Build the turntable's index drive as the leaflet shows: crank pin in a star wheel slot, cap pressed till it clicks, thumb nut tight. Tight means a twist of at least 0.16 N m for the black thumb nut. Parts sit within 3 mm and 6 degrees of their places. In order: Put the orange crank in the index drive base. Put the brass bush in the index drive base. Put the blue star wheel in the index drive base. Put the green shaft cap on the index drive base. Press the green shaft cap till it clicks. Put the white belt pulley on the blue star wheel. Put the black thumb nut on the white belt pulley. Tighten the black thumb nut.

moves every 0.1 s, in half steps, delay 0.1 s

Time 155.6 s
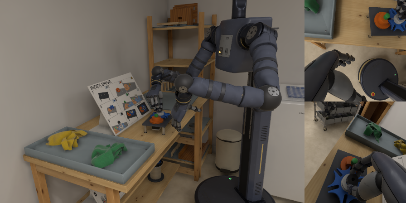C517 R507604551520597488449499414022t515526624i524564625m506564625r490543556l478542551e560583633 L538594484560564547577437488096t515512623i521394624m504394625r487393622l472396602e606564449

R500500500502518500500t501514496i499493498e541524455
R500500502502514500500t501512497i499494498m500496499e531516467
Rt501511497m500497499
Rt502510498i499494499
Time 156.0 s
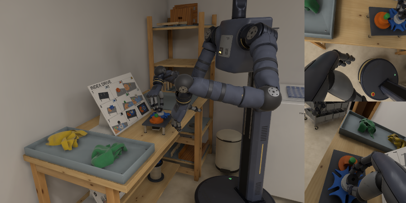C517 R508604551518597486440500420022t515526624i524564625m506564625r490543556l478542551e568588624 L538594484560564547577437488096t515512623i521394624m504394625r487393622l472396602e606564449

hold
hold
R500500500500498500500t501505499i499497499m500498500
R500500500500494500500t499500500i500500499m500499500
R500500500500486500500t500499500i500502500m500502500
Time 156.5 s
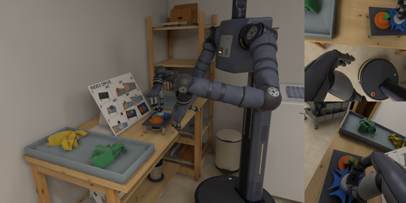C517 R507604551518597487441500419023t515526624i524564626m506564625r490543556l478542551e568588624 L538594484560564547577437488096t515512623i521394624m504394625r487393622l472396602e606564449

R500500500500474500500t500498500i500503500m500503500
R500500498500442500500t500497500i500504500m500504500
R500500494500408500500t500496500i500504500m500504500e412448504
R498500494500394500500t500498500i500504500m500504500r500500501l500500501e388424507
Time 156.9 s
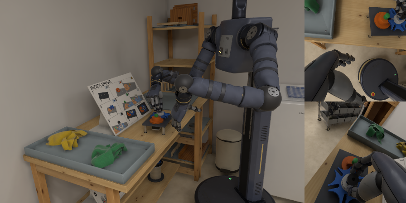C517 R508605551521598492462500407028t515524624i524567625m506567625r490543556l478542551e562585625 L538594484560564547577437488096t515512623i521394624m504394625r487393622l472396602e605564449

R498500496500392500500r500498504l501498503e384406497
R500498498500392498500i500502500m500502500r500499503l501497504e393396475
R502498496498392498500r500498506l500499504e407390450
R504498496498392498500r500499504l500499502e428392426
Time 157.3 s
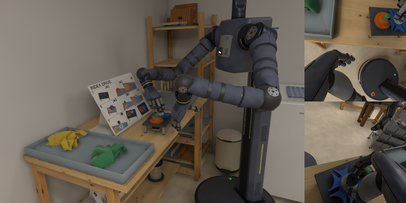C517 R508605551520597510542501409035t515521624i524571625m506571625r490542559l479540554e538566623 L538594484560564547577437488096t515512623i521394624m504394625r487393622l472396602e606564449

R504498498500392500500r500500504l500500502e452404407
R502498498500392500500r500500502l500500502e479420399
R504498498500392500500r500500502e492428402
R504498500500392500500r500500502l500500502e502440416
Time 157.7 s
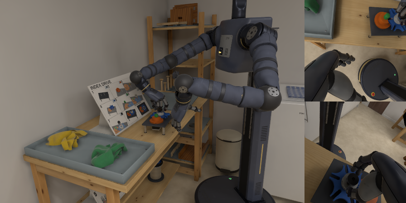C517 R508605551507597521595500469035t515521624i524572625m506572625r490541564l478540557e527546604 L538594484560564547577437488096t515512623i521394624m504394625r487393622l472396602e606564449

R504498502500392500500r500500502
R506498502502392500500
R506500502502392500500
R504500502500392500500l501499501
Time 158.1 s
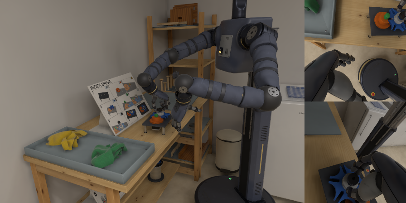C517 R508604551489597520588500548035t515521624i524572625m506572625r490541566l478540559e528537591 L538594484560564547577437488096t515512623i521394624m504394625r487393622l472396602e606564449

R504500504500392500500e489498528
R504500506500392500500e487508540
R502500504500392500500
R498500504500394500500e475444533
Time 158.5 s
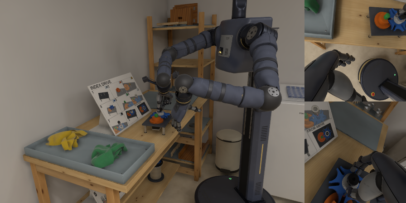C517 R508605551478597505524500597035t515521624i524572625m506572625r490541566l479539560e526535596 L538594484560564548577437488096t515512623i521394624m504394625r487393622l472396602e606564449

R498500504502394500500
R500500506502394500500e479452557
R500500504500394498500
R498500504500394498500e486468580
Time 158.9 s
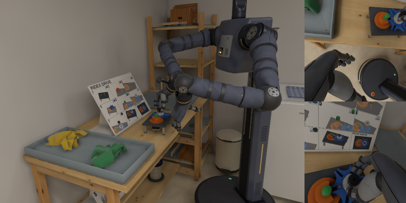C517 R508605551481597488445500583035t515521624i524572625m506572625r490541566l479539560e521524606 L538594484560564548577437488096t515512623i521394624m504394625r487393622l472396602e606564449

R496498504500392500500e490470596
R496500504500392500500
R496500502500400500500
R498498500498438500500
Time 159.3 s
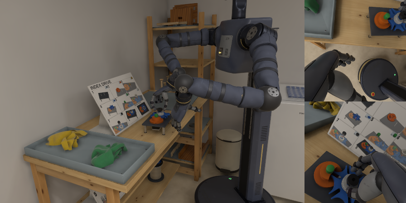C517 R508605552496598479401500516035t515521624i524572625m506572625r490541566l479539560e518516624 L538594484560564547577437488096t515512623i521394624m504394625r487393622l472396602e605565449

hold
hold
hold
hold
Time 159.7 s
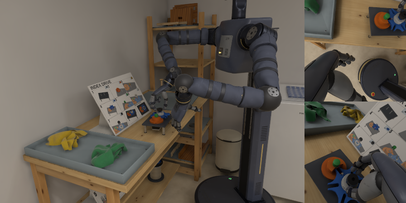C517 R508605552502597478401500488035t515521624i524572625m506572625r490541566l479539560e519513631 L538594484560564547577437488096t515512623i521394624m504394625r487393622l472396602e605564449

hold
hold
R498500500
hold
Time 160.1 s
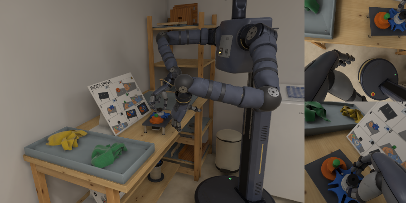C517 R508605552502597478401500489035t515521624i524572625m506572625r490541566l479539560e519513631 L538594484560564547577437488096t515512623i521394624m504394625r487393622l472396602e605564449

hold
hold
Rt500505500i500495500m500495500
hold
Rt500505500i500495500m500495500
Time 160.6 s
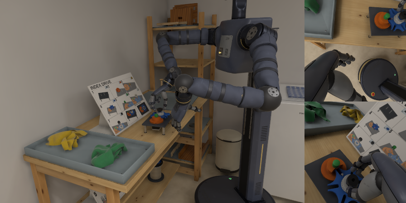C517 R507605551502597478401500489033t515522624i524571625m506571625r490541566l479539560e519513631 L538594484560564547577437488096t515512623i521394624m504394625r487393622l472396602e605565449

Rt500499500i500495500m500495500
Ri500495500m500495500
Ri500495500m500495500
Ri500494500m500501500
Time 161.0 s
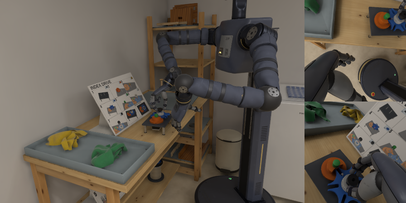C517 R507605551502597478401500489026t515523625i524564626m506565625r490541566l479539560e519513631 L538594484560564547577437488096t515512623i521394624m504394625r487393622l472396602e605565449

Rt501505499i499499499m500499499
Rt501512498i499497499m500496498r500500498l500501498
Rt501516496i498494497m499493497r500500497l501500497
R502500500500514500500t501512497i499494498m499494498l501500497
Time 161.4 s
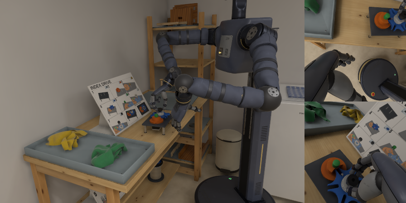C517 R507605551502597478401500489024t515524624i524563626m507564625r490541565l479539559e519513631 L538594484560564547577437488096t515512623i521394624m504394625r487393622l472396602e605565449

R502500500500540500500t501511498r500500497l501500497
R502500500500568500500r500500497
R502500500500590500500t501512498m500493498l500500498
R504500498500600500500t501513497i499494498r499500497l500500498
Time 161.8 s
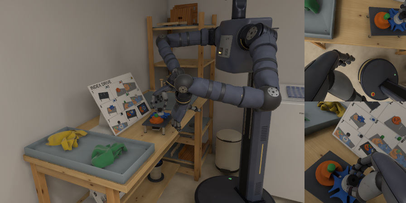C517 R507605551494597478404500526023t514524624i524562625m506563625r491540561l479539555e519517625 L538594484560564547577437488096t515512623i521394624m504394625r487393622l472396602e605565449

R504500496502604500500t502515496i499493498l500500498
R504500496502606500500t503516496i499492498m500491497r500501497l500501498
R502500496500606500500l500501498e520540430
R502500494500606500500r500501498e520516428
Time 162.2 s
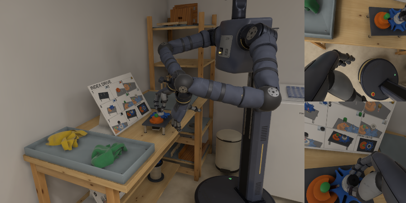C517 R508605552480597489451500587022t513525624i524562625m506564626r490541558l479540553e521529609 L538594484560564547577437488096t515512623i521394624m504394625r487393622l472396602e605564449

R500500492500606500500l500501499e525538443
R498500492500606500500e529556457
R498500494498606500500m499489495r500501499l500501499e523534461
R496500494498606502500
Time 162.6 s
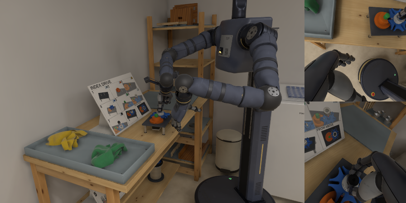C517 R508605551479598507529499596022t513526624i525562626m506564626r490541557l478541551e526537597 L538594484560564547577437488096t515512623i521394624m504394625r487393622l472396602e606564449

R494500494500606502500e513504470
R494500494500604502500e504496482
R492500494498606502500
R490500496498606502500
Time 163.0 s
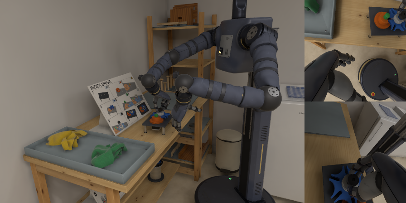C517 R508605551490597521588499547022t514526624i525563626m506564625r490542556l478542551e529539591 L538594484560564547577437488096t515512623i521394624m504394625r487393622l472396602e606564449

R490500500498606502500
R490500500498606502500t503514497i497490497r499501499
R490500502498606502500
R490500504498608502500
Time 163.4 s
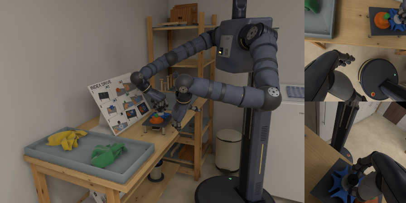C517 R508605551507597522595500470022t515526624i524563626m506563625r490543556l478542551e527542601 L538594484560564548577437488096t515512623i521394624m504394625r487393622l472396602e606564449

R490500504498608502500m500491497e507538624
R492500506498608502500e517538624
R492500506500608502500e527530623
R494500508500604500500
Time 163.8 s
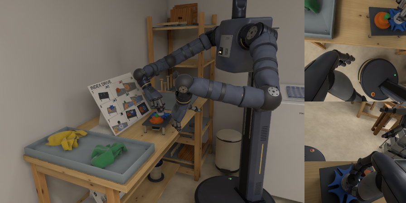C517 R508605551520597511544501410022t515526624i524563626m506563625r490543556l478542551e528550627 L538594484560564548577437488096t515512623i521394624m504394625r487393622l472396602e606564449

R496500508498600502500
R498500508498586502500e536520577
R498500506498556502500e529522543
R500498496498528502500e532542507
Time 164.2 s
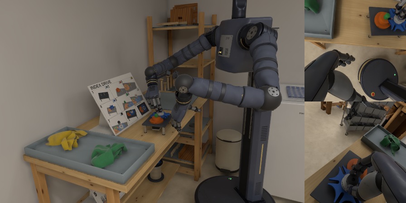C517 R508605551523597495479500402022t515526624i524563626m506563625r490543556l478542551e534554647 L538594484560564548577437488096t515512623i521394624m504394625r487393622l472396602e606564449

R500496496498518502500e559588475
R498498502500518502500t501516496i499492497m500492497e577604460
R498500506500520500500e569582460
R498500504500520502500e559562459
